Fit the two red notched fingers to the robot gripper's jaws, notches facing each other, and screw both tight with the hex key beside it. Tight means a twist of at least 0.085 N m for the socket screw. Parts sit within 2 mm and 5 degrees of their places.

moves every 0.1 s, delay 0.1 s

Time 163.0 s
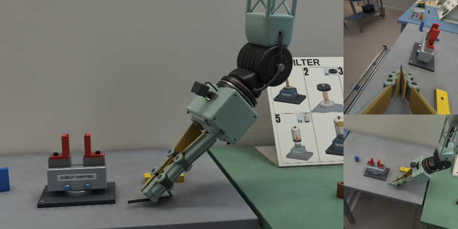C512 R491580441433570475465500594004e560405442

R500504501
R501502500
R501501500500500500500
hold
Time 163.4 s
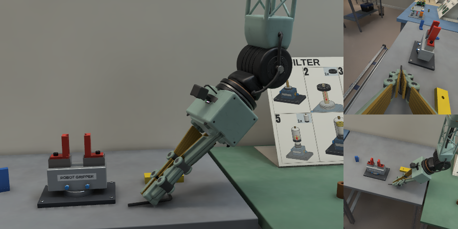C512 R491581441434571476466500594004e559405441

hold
R500501500500500500524
hold
hold
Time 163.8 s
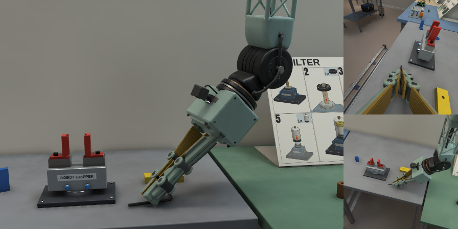C512 R491581441434571476466500594004e559405442

hold
hold
hold
R499498500
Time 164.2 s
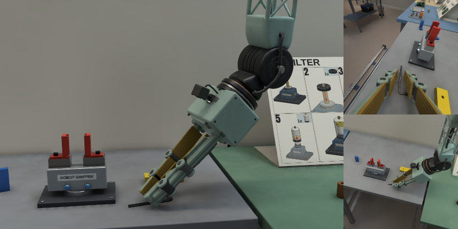C512 R492581441433571476466500594029e560405442

R498492499
R493481502500500501500
R487471509501499504500
R481463514502498507540
